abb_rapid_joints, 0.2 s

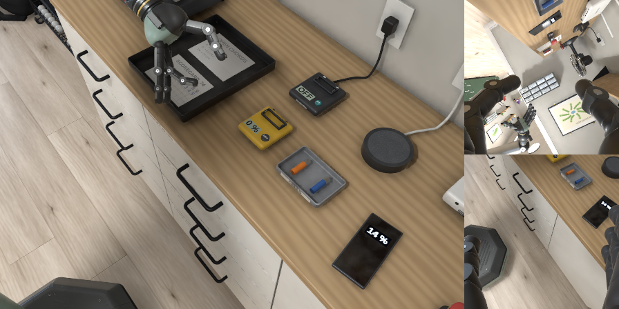R joints 80 39 -67 83 -74 33 124, 577 -60 312, -13 77 -62, 97 23 8, 126, tips 0 -75 145, 23 74 147, 0 74 147, -23 74 147. L joints 28 112 -84 114 25 30 -55, 418 460 207, 71 -55 -44, 70 47 54, 57, tips 0 45 145, 23 -102 130, 0 -30 147, -23 -102 130. Torso joints 780. Camera 553 -142 784, -8 57 -82, 99 11 -1
T_ROB_R: MoveAbsJ [80.0,39.1,-67.4,82.6,-73.9,32.5,124.2], vmax, fine, tool0;
T_ROB_R: g_MoveTo 126.1;
T_ROB_R: Set_thumb [0.0,-75.3,145.1];
T_ROB_R: Set_index [23.0,73.6,146.7];
T_ROB_R: Set_middle [0.0,73.6,146.8];
T_ROB_R: Set_ring [-23.0,73.6,146.8];
T_ROB_L: MoveAbsJ [28.5,111.9,-84.3,114.0,25.1,30.2,-54.7], vmax, fine, tool0;
T_ROB_L: g_MoveTo 57.0;
T_ROB_L: Set_thumb [0.0,44.8,145.1];
T_ROB_L: Set_index [23.0,-102.2,129.6];
T_ROB_L: Set_middle [0.0,-29.8,147.0];
T_ROB_L: Set_ring [-23.0,-102.3,129.6];
Set_torso [780.0];

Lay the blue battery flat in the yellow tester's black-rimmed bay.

T_ROB_L: MoveAbsJ [31.9,106.8,-86.4,109.1,26.0,34.1,-31.8], vmax, fine, tool0;
T_ROB_L: g_MoveTo 38.2;
T_ROB_L: Set_thumb [0.0,35.8,145.1];
T_ROB_L: Set_index [23.0,-102.6,129.4];
T_ROB_L: Set_middle [0.0,-17.8,147.0];
T_ROB_L: Set_ring [-23.0,-102.6,129.4];
